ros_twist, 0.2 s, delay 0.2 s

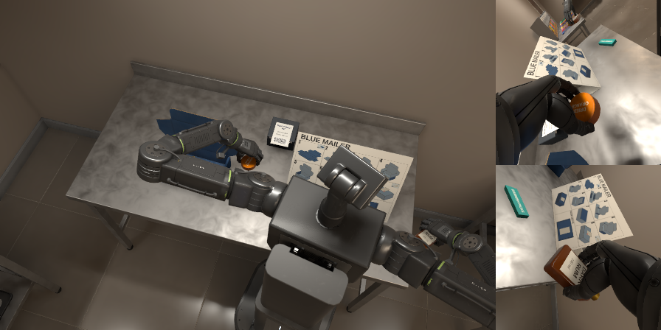R 301 -348 161, 19 -2 -98, 49 87 7, 51, tips 13 8 105, 18 72 105, 4 72 105, -11 72 102, -23 68 92. L 279 339 199, 1 0 -100, -34 94 -1, 51, tips 13 -7 105, 18 -71 105, 3 -70 105, -11 -64 102, -23 -66 92. Base. Camera -382 23 1444, 45 22 -87, 43 -90 0

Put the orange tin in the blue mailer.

right_twist: {linear: {x: 0.003, y: -0.005, z: -0.003}, angular: {x: 0.00, y: 0.00, z: 0.00}}
right_gripper: {position: 0.036}
right_thumb: {thumb_x: 0.000, thumb_y: 0.000, thumb_z: 0.000}
right_index: {index_x: 0.000, index_y: 0.000, index_z: 0.000}
right_middle: {middle_x: 0.000, middle_y: 0.000, middle_z: 0.000}
right_ring: {ring_x: 0.000, ring_y: 0.000, ring_z: 0.000}
right_little: {little_x: 0.000, little_y: 0.000, little_z: 0.000}
left_twist: {linear: {x: 0.003, y: -0.005, z: 0.001}, angular: {x: 0.01, y: 0.01, z: 0.00}}
left_gripper: {position: 0.036}
left_thumb: {thumb_x: 0.000, thumb_y: 0.000, thumb_z: 0.000}
left_index: {index_x: 0.000, index_y: 0.000, index_z: 0.000}
left_middle: {middle_x: 0.000, middle_y: 0.000, middle_z: 0.000}
left_ring: {ring_x: 0.000, ring_y: 0.000, ring_z: 0.000}
left_little: {little_x: 0.000, little_y: 0.000, little_z: 0.000}
cmd_vel: {linear: {x: -0.033, y: 0.066}, angular: {z: 0.01}}
